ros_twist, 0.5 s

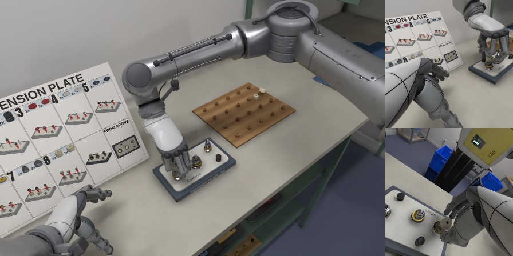R 546 -80 79, 0 0 -100, -98 17 0, 35, tips 14 25 134, 26 76 136, 7 77 135, -11 44 71. L 532 128 78, -6 -46 -89, -91 40 -15, 104, tips 9 10 133, 25 -112 135, 6 -113 135, -11 -113 131. Base. Camera 189 160 601, 56 -47 -68, -67 -74 -4

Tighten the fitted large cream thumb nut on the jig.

right_twist: {linear: {x: 0.000, y: -0.002, z: -0.002}, angular: {x: 0.00, y: 0.00, z: 0.00}}
right_gripper: {position: 0.023}
right_thumb: {thumb_x: 0.003, thumb_y: 0.013, thumb_z: 0.000}
right_index: {index_x: 0.000, index_y: -0.016, index_z: 0.000}
right_middle: {middle_x: 0.000, middle_y: -0.014, middle_z: 0.000}
right_ring: {ring_x: 0.000, ring_y: 0.000, ring_z: 0.000}
left_twist: {linear: {x: 0.000, y: 0.000, z: 0.000}, angular: {x: 0.00, y: 0.00, z: 0.00}}
left_gripper: {position: 0.104}
left_thumb: {thumb_x: 0.000, thumb_y: 0.000, thumb_z: 0.000}
left_index: {index_x: 0.000, index_y: 0.000, index_z: 0.000}
left_middle: {middle_x: 0.000, middle_y: 0.000, middle_z: 0.000}
left_ring: {ring_x: 0.000, ring_y: 0.000, ring_z: 0.000}
cmd_vel: {linear: {x: 0.000, y: 0.000}, angular: {z: 0.000}}
